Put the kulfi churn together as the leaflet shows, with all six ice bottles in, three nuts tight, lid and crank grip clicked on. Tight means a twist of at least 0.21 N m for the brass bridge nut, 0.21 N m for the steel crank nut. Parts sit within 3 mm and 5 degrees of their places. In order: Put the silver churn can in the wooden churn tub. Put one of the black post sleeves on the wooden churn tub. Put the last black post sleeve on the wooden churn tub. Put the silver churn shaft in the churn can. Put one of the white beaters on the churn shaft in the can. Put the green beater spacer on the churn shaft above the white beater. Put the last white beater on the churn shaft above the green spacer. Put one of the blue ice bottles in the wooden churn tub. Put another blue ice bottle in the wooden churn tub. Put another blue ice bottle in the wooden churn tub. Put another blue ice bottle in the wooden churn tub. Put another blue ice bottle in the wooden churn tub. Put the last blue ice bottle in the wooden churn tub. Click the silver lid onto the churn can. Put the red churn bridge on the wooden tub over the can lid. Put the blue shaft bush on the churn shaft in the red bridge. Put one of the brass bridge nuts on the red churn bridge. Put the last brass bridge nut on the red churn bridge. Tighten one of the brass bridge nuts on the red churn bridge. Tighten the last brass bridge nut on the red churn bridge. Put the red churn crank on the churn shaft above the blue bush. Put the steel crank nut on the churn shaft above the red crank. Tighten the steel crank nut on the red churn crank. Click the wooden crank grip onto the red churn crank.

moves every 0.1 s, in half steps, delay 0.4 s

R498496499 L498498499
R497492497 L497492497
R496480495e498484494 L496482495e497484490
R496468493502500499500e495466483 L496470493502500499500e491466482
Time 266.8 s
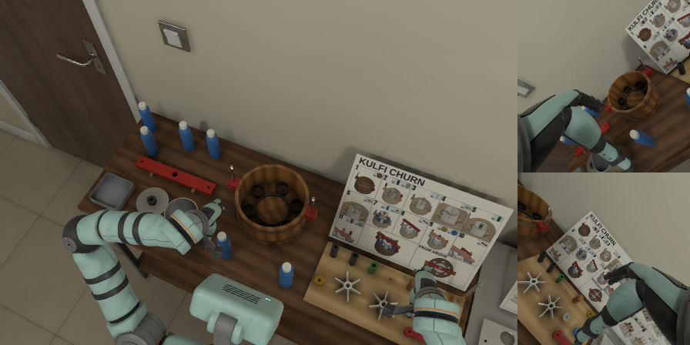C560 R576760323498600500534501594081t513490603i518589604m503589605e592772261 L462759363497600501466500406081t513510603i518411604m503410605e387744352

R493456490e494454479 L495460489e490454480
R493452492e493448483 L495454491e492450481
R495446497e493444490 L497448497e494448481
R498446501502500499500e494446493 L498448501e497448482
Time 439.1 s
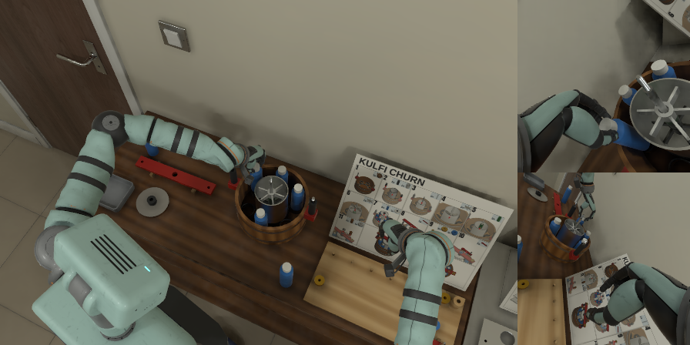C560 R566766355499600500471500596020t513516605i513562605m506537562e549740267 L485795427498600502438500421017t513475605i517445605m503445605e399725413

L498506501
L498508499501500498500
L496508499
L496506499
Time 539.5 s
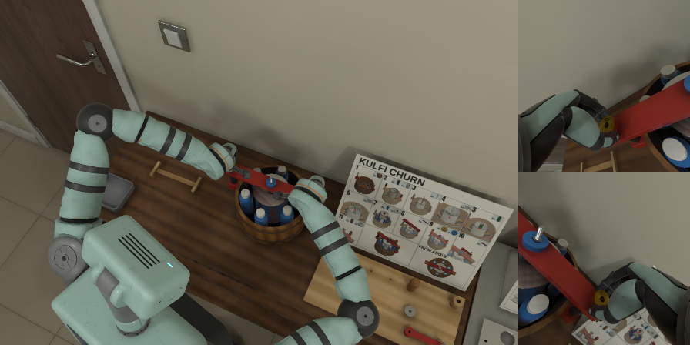C560 R525786397498600500551501586022t513521604i518556605m503557605e542757310 L467787423496600500480499402022t514478604i518443605m503444604e395708406

R499502496499594498500e419420559 L499498498499592498500t500489497i499509498m500504499e472572525
R498502494498586499500t501513497i499491498m500492498e400412557 L498498501498584499500i499509498
R499498496499576498500t501516495i499488496m500491497e391430553 L498498499498586501500i499508498
R499492498501546498500t501517496m500490497e426466532 L498498499498596501500t500488497i499510497e533564520
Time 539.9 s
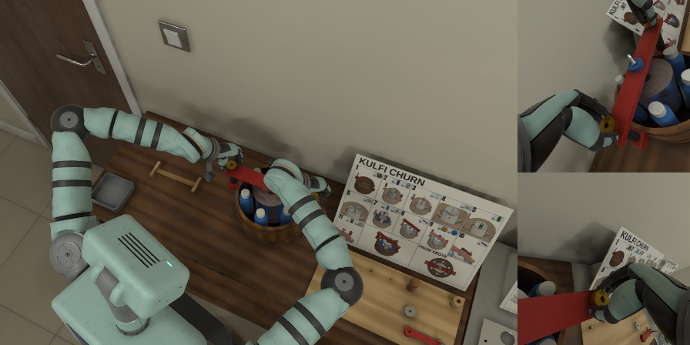C560 R526786397498600501598502520023t512521604i518556605m504557605e532744323 L467787424497600503414499449022t513478604i519443606m503443605e376718412

Rt501515496i498490497m500491497 L499498498498606501500
L499498498498610501500t499487497i499512497m501505498e584562515
Rt502514496 L499496498498600501500t499486496m501506498e592564508
Rt502513497i499491497m501492497 L499498498498560499500t499485496i499513497
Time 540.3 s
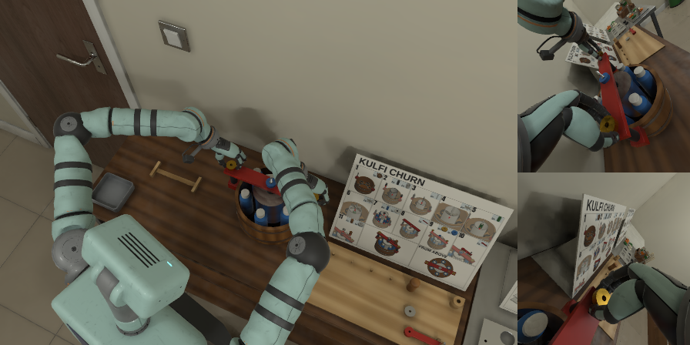C560 R526787396499600500590501457022t513522604i519555605m503558605e512726335 L467787424500600504401499515023t514478604i518442606m503443605e373731416

Rt502512497
Lt499486496
Rt501512497
R497494497500498500500t500508498i500494498m500494498 L497498497501498502500t500491498i499508498m500504499
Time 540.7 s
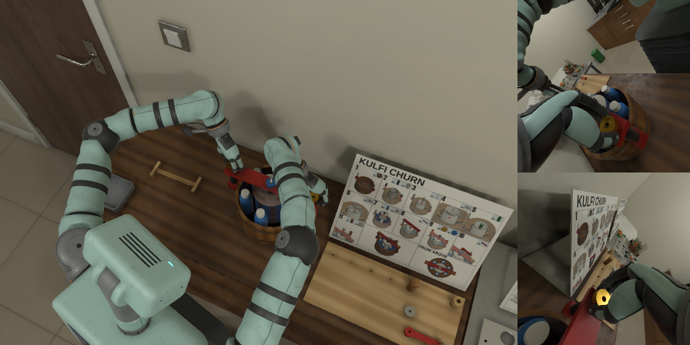C560 R526787397500600501587500451022t513522604i518556605m503558605e509725336 L468787424502600503441499581023t513478604i518441606m504443605e387745419

R496492495502486499500t500502500i500498500m500498500 L499496496501486502500t500497500i500502500m500501500
R494492495502466499500t500499500i500501500m500501500 L499498496499466502500t500501500i500499500m500499500
R496494495500434500500t500499500i500501500m500502500 L497498497498432501500t500501500i500498500m500498500
R498496494500406500500t499498500i500501500 L499498498500404500500t501501500i500498500m500498500
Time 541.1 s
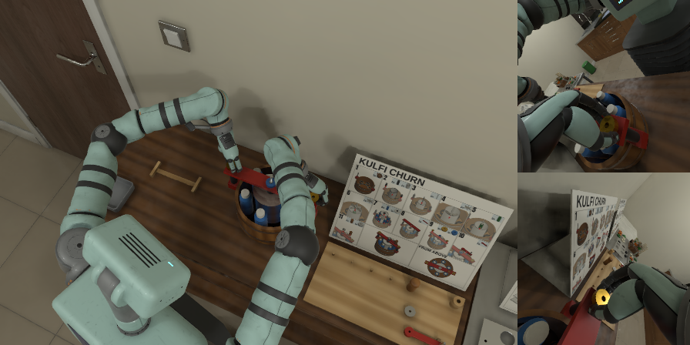C560 R526787396500600501587500451023t513522604i518556605m503558605e509725336 L468787423503600502448500586023t513478604i518442606m504443605e389746419

R499496496501396502500t499497500i500502500m500502500 L499496498500394500500t501502500i500498500m500498500
R501498496501394502500t499495500i499504500m500504500 L501496496499392498500t500505500i500496500m500495500
R501498496501394502500i499505500 L501496496499392498500i499496499
R501498498501394502500i500503500 L501496496500392500500i499498500m500498500
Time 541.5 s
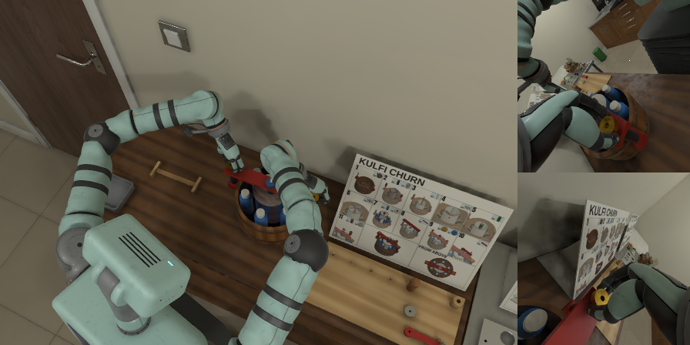C560 R526787396500600501597500478026t514520605i518559605m503560606e515722331 L467787424501600502426499567027t513480605i518440606m504441606e383745420

R503498497501392502500 L501498496502392499500
R503498495501392502500 L501498496502392499500i500501500
R503498495501394502500 L501496498501392498500
R503500497501394502500 L501496498502392499500
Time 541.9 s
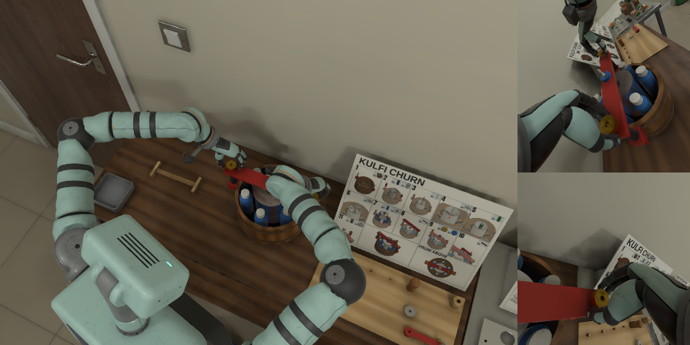C560 R525786397499600500583501555034t513516605i518563606m503563606e533726316 L467787424498600502400499492034t513483605i518436606m504436606e371736417

R501500498501394504500 L501496498502390501500e601450481
R502500499501394504500 L499496498502390501500
R502500499501392502500 L499494498502392501500
R498500499499392502500 L498494499501392504500
